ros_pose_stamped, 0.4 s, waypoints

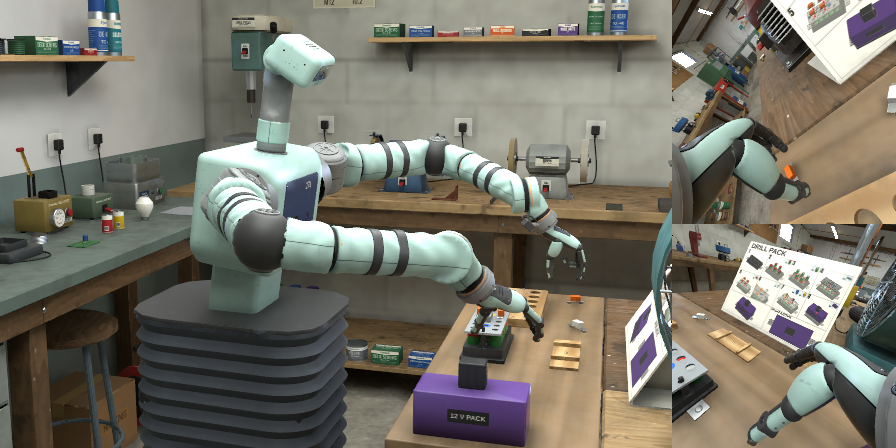R 558 -234 98, -9 50 -86, 99 17 0, 81, tips 13 -10 103, 18 89 104, 3 90 105. L 624 294 73, 0 0 -100, -98 -22 0, 31, tips 13 -8 105, 13 -67 106, 5 -36 62. Base. Camera 727 -1658 542, -31 93 -18, 95 31 0
right_pose: {position: {x: 0.5584, y: -0.2336, z: 0.0984}, orientation: {x: -0.622, y: -0.739, z: -0.168, w: 0.199}}
right_gripper: {position: 0.0806}
right_thumb: {thumb_x: 0.0126, thumb_y: -0.0103, thumb_z: 0.1033}
right_index: {index_x: 0.0178, index_y: 0.0890, index_z: 0.1043}
right_middle: {middle_x: 0.0034, middle_y: 0.0895, middle_z: 0.1053}
left_pose: {position: {x: 0.6236, y: 0.2940, z: 0.0734}, orientation: {x: 0.781, y: -0.625, z: -0.002, w: 0.001}}
left_gripper: {position: 0.0310}
left_thumb: {thumb_x: 0.0128, thumb_y: -0.0079, thumb_z: 0.1048}
left_index: {index_x: 0.0129, index_y: -0.0667, index_z: 0.1055}
left_middle: {middle_x: 0.0049, middle_y: -0.0363, middle_z: 0.0623}
base: {forward: 0.0000, left: 0.0000, turn_left: 0.000}

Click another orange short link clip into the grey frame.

right_pose: {position: {x: 0.5586, y: -0.2335, z: 0.0983}, orientation: {x: -0.621, y: -0.739, z: -0.168, w: 0.200}}
left_pose: {position: {x: 0.6435, y: 0.3339, z: 0.0427}, orientation: {x: 0.787, y: -0.617, z: 0.000, w: 0.000}}
left_gripper: {position: 0.0172}
left_thumb: {thumb_x: 0.0129, thumb_y: -0.0140, thumb_z: 0.1048}
left_index: {index_x: 0.0128, index_y: -0.0642, index_z: 0.1055}
left_middle: {middle_x: 0.0059, middle_y: -0.0364, middle_z: 0.0624}
